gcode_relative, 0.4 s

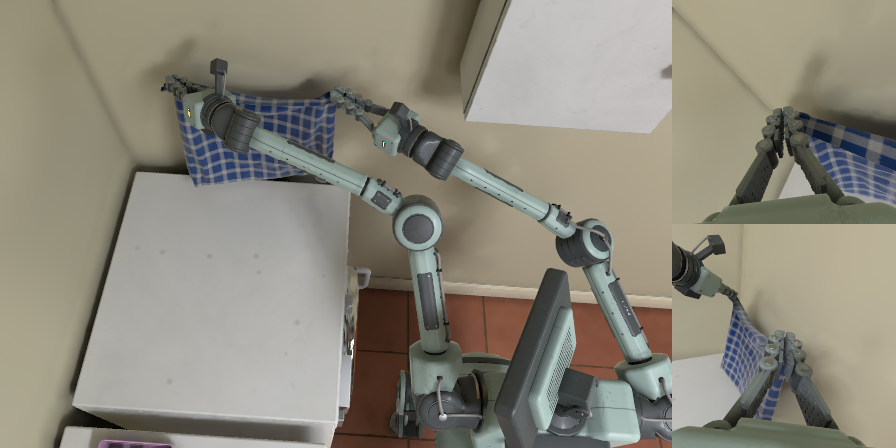R 601 440 1240, 57 82 -3, 82 -57 0, 2. L 605 768 1240, 67 67 -31, 59 -74 -33, 2. Camera -124 434 2070, 47 0 -88, 6 -100 3

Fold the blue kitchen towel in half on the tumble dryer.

T1 G91 G1 X0.0 Y0.0 Z0.0 A0.0 B0.0 C0.0 S1.3
T2 G91 G1 X0.0 Y0.0 Z0.0 A0.0 B0.0 C0.0 S0.2
